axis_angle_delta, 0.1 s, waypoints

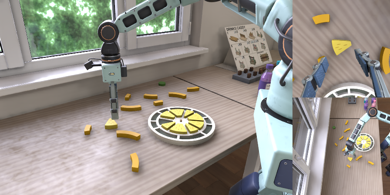R 554 -161 75, -1 1 -100, 45 -89 -1, 70. Base. Camera 192 501 466, 31 -85 -42, -94 -34 0

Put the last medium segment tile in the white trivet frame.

position: 1.8 0.2 -1.6; rotation: -0.16 -0.25 -0.95 2.3
base: 0.0 0.0 0.0
